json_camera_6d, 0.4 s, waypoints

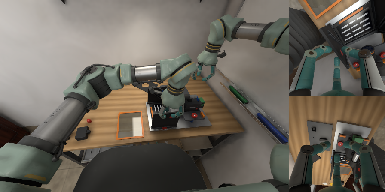R 314 -112 600, 0 70 72, -24 70 -67, 40, tips 0 -28 147, 24 14 147, -24 14 147. L 112 82 493, 0 69 72, -10 -72 69, 30, tips 0 23 146, 20 -12 147, -20 -11 146. Base. Head -6 46. Camera 1345, 0 -69 -72
{"right": {"position": [0.314, -0.112, 0.600], "rotation": [0.970, 0.174, -0.169, -0.242, 0.698, -0.674], "gripper": 0.040, "thumb": [0.000, -0.028, 0.147], "index": [0.024, 0.014, 0.147], "middle": [-0.024, 0.014, 0.147]}, "left": {"position": [0.112, 0.082, 0.493], "rotation": [-0.995, 0.075, -0.071, -0.103, -0.717, 0.690], "gripper": 0.030, "thumb": [0.000, 0.023, 0.146], "index": [0.020, -0.012, 0.147], "middle": [-0.020, -0.011, 0.146]}, "base": [0.000, 0.000, 0.000], "head": [-0.100, 0.799]}

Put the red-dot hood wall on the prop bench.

{"right": {"position": [0.314, -0.112, 0.600], "rotation": [0.970, 0.174, -0.169, -0.242, 0.698, -0.674], "gripper": 0.040, "thumb": [0.000, -0.028, 0.147], "index": [0.024, 0.014, 0.147], "middle": [-0.025, 0.014, 0.147]}, "left": {"position": [0.112, 0.082, 0.493], "rotation": [-0.995, 0.074, -0.070, -0.102, -0.718, 0.689], "gripper": 0.018, "thumb": [0.000, 0.017, 0.146], "index": [0.014, -0.008, 0.147], "middle": [-0.015, -0.008, 0.146]}, "base": [0.000, 0.000, 0.000], "head": [-0.100, 0.796]}
